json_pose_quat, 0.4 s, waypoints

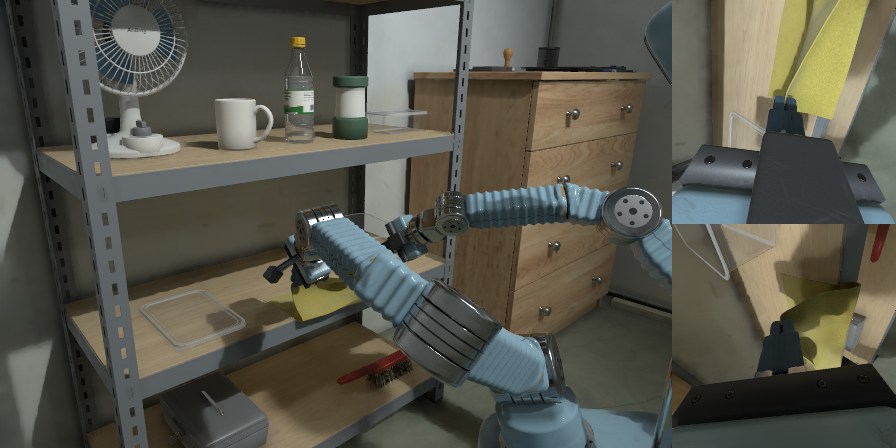R 394 461 534, 40 70 -59, -43 -43 -80, 2. L 236 620 536, 64 28 -71, -52 -52 -68, 2. Camera -692 465 942, 95 8 -29, 8 -100 0
{"right": {"position": [0.394, 0.461, 0.534], "rotation": [0.444, -0.840, 0.299, -0.083], "gripper": 0.002}, "left": {"position": [0.236, 0.620, 0.536], "rotation": [0.287, -0.835, 0.399, -0.247], "gripper": 0.002}}

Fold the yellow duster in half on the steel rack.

{"right": {"position": [0.427, 0.494, 0.495], "rotation": [0.431, -0.846, 0.303, -0.076], "gripper": 0.000}, "left": {"position": [0.268, 0.652, 0.498], "rotation": [0.231, -0.859, 0.399, -0.224], "gripper": 0.001}}
